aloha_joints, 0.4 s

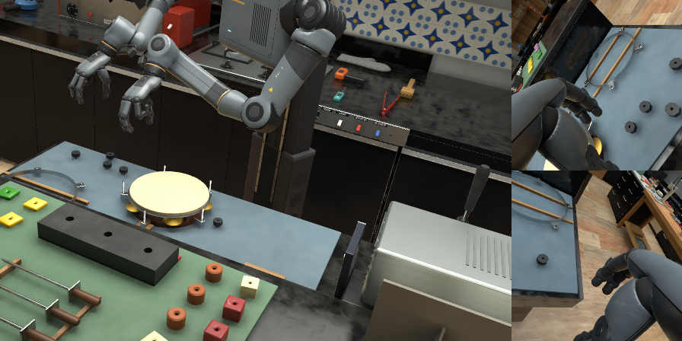R joints -16 77 -21 131 22 -51 64, 446 -322 149, -1 2 -100, 100 -8 -2, 66, tips 17 6 123, 27 88 125, 6 88 125, -13 40 67. L joints 28 0 -68 97 -14 -111 76, 428 -84 155, -3 20 -98, -98 -21 -1, 65, tips 17 -5 124, 27 -87 125, 6 -88 125, -13 -40 67. Torso joints 914. Base. Camera 1190 1118 815, -64 -60 -48, -73 67 14
[0.483, 0.008, -1.180, 1.688, -0.251, -1.942, 1.326, 0.68, 0.017, -0.005, 0.124, 0.027, -0.087, 0.125, 0.006, -0.088, 0.125, -0.013, -0.040, 0.067, -0.280, 1.337, -0.362, 2.294, 0.391, -0.887, 1.114, 0.68, 0.017, 0.006, 0.123, 0.027, 0.088, 0.125, 0.006, 0.088, 0.125, -0.013, 0.040, 0.067, 0.914, 0.000, 0.000, 0.000]

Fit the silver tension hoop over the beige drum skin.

[0.487, 0.003, -1.173, 1.695, -0.251, -1.953, 1.317, 0.68, 0.017, -0.006, 0.124, 0.027, -0.087, 0.125, 0.006, -0.088, 0.125, -0.013, -0.041, 0.066, -0.287, 1.349, -0.344, 2.305, 0.407, -0.891, 1.113, 0.68, 0.017, 0.006, 0.123, 0.027, 0.088, 0.125, 0.006, 0.087, 0.125, -0.013, 0.040, 0.067, 0.870, 0.000, 0.000, 0.000]
